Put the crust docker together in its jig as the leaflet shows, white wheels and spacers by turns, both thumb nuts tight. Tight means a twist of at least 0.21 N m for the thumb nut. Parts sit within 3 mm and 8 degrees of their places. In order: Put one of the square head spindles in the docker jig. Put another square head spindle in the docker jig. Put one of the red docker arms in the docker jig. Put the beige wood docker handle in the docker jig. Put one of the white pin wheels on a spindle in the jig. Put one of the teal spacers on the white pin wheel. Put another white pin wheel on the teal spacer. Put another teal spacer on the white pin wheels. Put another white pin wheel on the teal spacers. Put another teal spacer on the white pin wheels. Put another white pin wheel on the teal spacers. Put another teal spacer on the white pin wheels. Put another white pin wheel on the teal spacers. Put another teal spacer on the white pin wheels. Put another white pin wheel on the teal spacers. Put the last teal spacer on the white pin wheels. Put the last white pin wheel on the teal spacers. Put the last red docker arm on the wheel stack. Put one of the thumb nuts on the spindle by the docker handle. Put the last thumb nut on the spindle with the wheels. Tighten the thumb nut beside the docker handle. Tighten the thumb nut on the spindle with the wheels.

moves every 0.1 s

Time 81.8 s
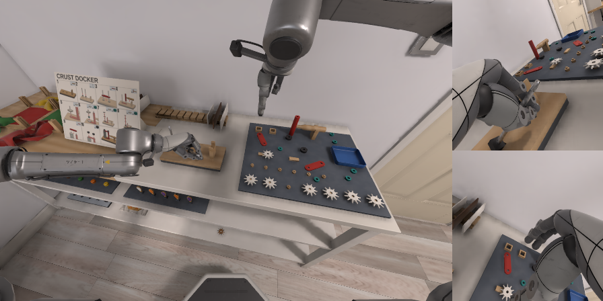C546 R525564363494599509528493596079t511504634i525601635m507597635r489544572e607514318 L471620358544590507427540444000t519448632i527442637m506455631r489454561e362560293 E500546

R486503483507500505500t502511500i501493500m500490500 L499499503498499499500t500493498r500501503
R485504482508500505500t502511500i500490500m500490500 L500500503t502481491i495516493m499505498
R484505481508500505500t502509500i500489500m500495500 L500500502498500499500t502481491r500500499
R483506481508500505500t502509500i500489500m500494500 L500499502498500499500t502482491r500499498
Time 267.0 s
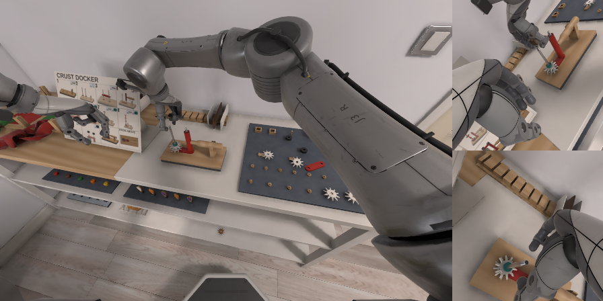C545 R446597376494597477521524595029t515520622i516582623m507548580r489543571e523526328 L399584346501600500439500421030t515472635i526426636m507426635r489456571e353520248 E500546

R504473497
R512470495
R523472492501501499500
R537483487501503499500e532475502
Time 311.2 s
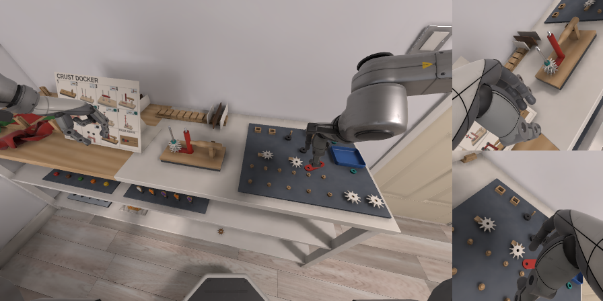C545 R566595337499600495517505598028t515520622i517582624m507547580r489543571e634507285 L398584346501600500439501421030t515472635i526426636m507426635r489456571e352521248 E500546

R552504480
R552504481501500499500
R552504482501500499500
R551505482502499499500
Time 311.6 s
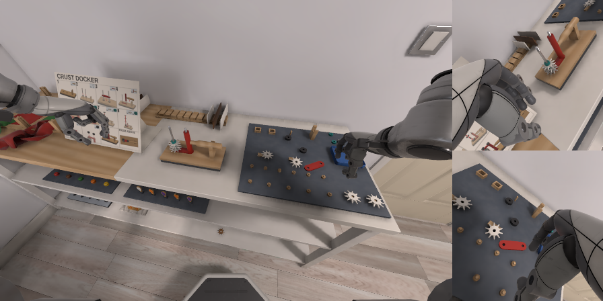C545 R587597330499600498517502598028t515520622i517582624m507547580r489543571e648518258 L398584346501600500439501421030t515472635i526426636m507426635r489456571e352521248 E500546

R548511482
R545519482502500500500e506525444
R538531486 Le500502502
R528539490
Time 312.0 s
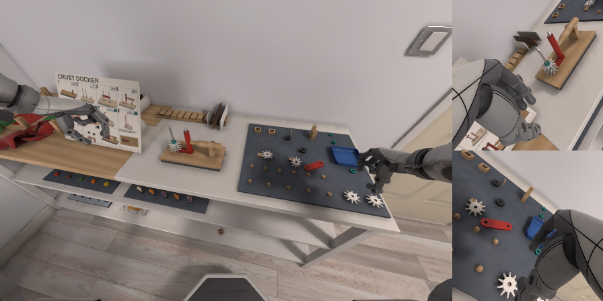C545 R605607324499600500517500599028t515520622i517582624m507547580r489543571e652528234 L398584346501600500439501421030t515472635i526426636m507426635r489456571e352520249 E500546

R517542493500500499500
R508538497
R502532498
R500525498
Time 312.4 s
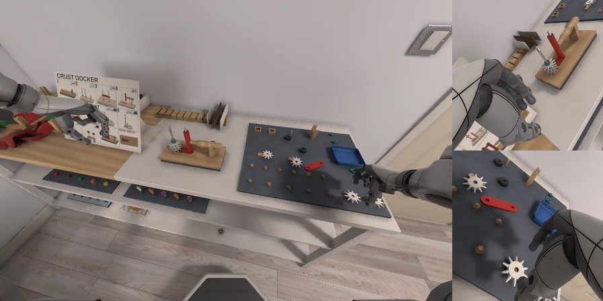C545 R608622323500600500516500599028t515520622i517582624m507547580r489543571e652527238 L398584346500600500439500421030t515472635i526426636m507426635r489456571e352521249 E500546

R499517499
R500511499
R500505499
hold
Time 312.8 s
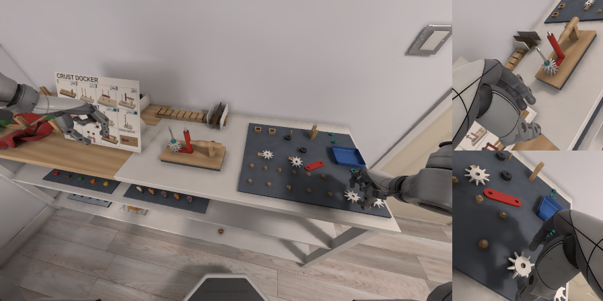C545 R608626323500600500517500599028t515520622i517582624m507547580r489543571e652526244 L398584346500600500439500421030t515472635i526426636m507426635r489456571e352521248 E500546

hold
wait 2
R499500500
hold
hold
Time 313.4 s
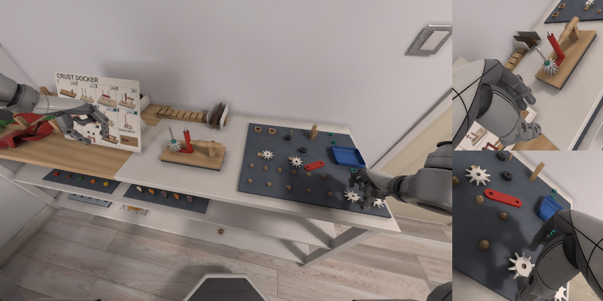C545 R608627323500600500517500599028t515520622i517582624m507547580r489543571e652526245 L398584346500600500439500421030t515472635i526426636m507426635r489456571e352521249 E500546

R500499499
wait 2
R500500499
R500501499
R500503499
